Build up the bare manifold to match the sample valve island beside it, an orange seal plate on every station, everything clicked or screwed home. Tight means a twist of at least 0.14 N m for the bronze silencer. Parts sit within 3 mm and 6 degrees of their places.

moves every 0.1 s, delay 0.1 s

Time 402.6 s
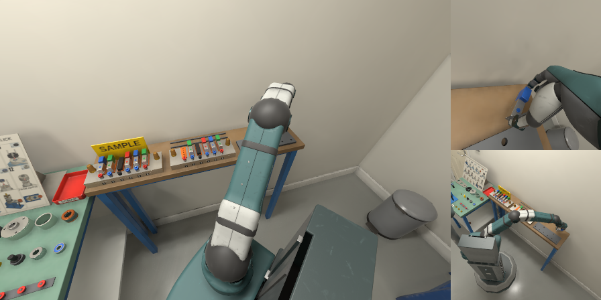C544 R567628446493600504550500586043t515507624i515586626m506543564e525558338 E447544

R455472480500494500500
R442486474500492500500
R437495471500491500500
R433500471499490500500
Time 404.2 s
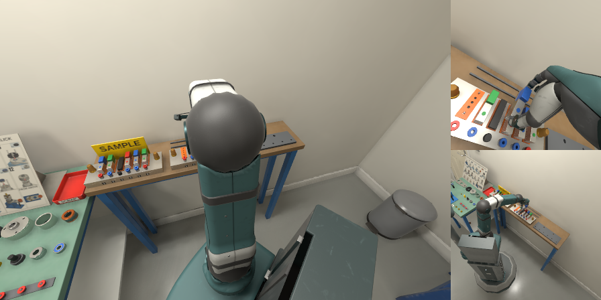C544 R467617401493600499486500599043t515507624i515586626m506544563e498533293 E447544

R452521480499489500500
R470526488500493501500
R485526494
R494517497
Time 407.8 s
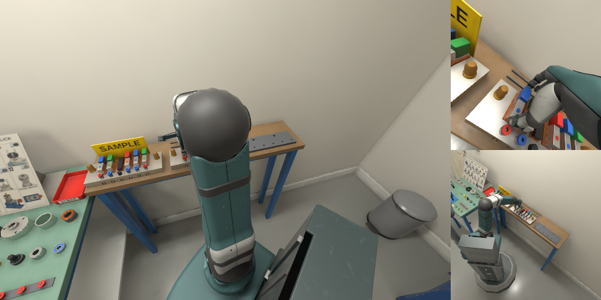C544 R451633393492600498473500596043t515507624i516584625m506545563e494534298 E447544

hold
R500498500t501522498i501479498
R500500500t500499500i500499500
Rt500498500i500502500
R500499500t500496500i500504500
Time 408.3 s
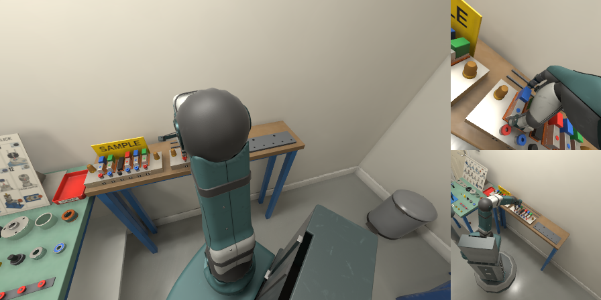C544 R451633394492600498473499596045t515506624i516585625m506545563e494534298 E447544

R500493500t500492500i500509500m500499503
R500487499t500494500m500499506
R500485499t500498500i499504500m500498507
R500487500m500499507
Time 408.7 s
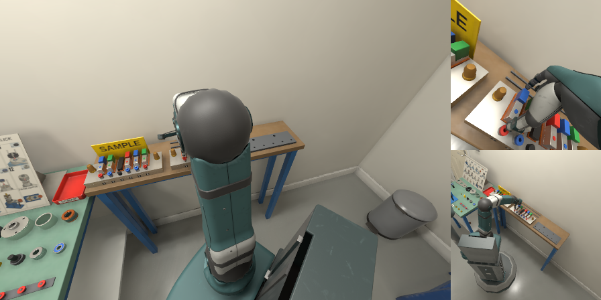C544 R451630394492600498473499596056t515498624i516594625m506544566e495534297 E447544

R499492501t500502500m500500505
hold
hold
Rm500500501
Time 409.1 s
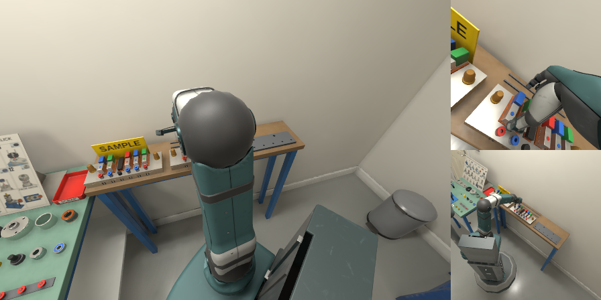C544 R450626394492600498473500596054t515500624i515594625m506544573e495534295 E447544

R501499500t500495500i500505500
R503492499499500500500
R507485498498501499500
R516485495496502498500
R527488492494503496500
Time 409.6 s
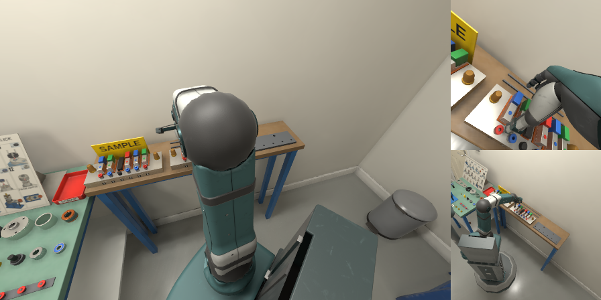C544 R452624393492600497474501596061t515495624i515599625m506543574e496533293 E447544

R539488489491505494500
R547486486488506494500
R553485484486507494500
R555485485486508494500
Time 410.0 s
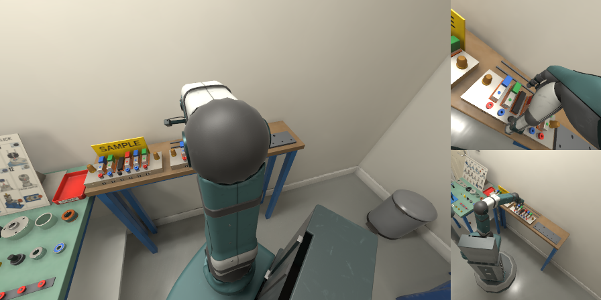C544 R466618388498599485481514597062t515495624i515599625m506543574e499533288 E447544

R552486487487508495500
R545488489488507497500
R535492491491505498500
R526495494494503498500
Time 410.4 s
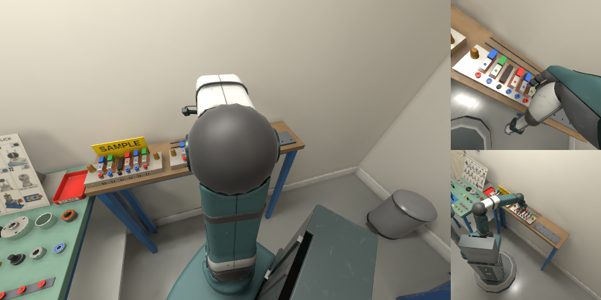C544 R486612381501595468493532594062t515495624i515599625m506543574e500533285 E447544

R515497497496502499500
hold
hold
R502500500
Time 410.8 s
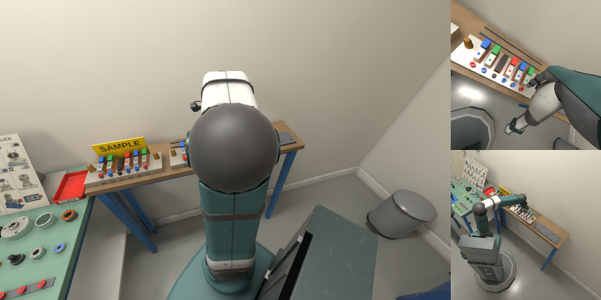C544 R492611379501593462496538592062t515495624i515599625m506543574e500533286 E447544

hold
hold
hold
hold
